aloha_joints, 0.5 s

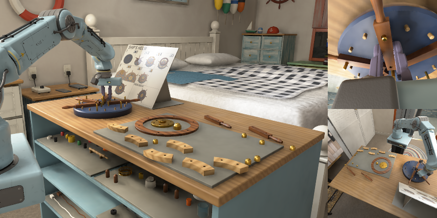R joints -46 62 -6 54 -15 74 -36, 552 478 48, 0 1 -100, 83 -56 0, 17. Torso joints 505. Base. Camera 95 -767 332, 51 82 -25, 85 -52 1
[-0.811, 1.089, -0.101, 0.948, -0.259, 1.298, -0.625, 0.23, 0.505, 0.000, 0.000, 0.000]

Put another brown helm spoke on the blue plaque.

[-0.810, 1.101, -0.098, 0.954, -0.252, 1.275, -0.617, 0.00, 0.505, 0.000, 0.000, 0.000]
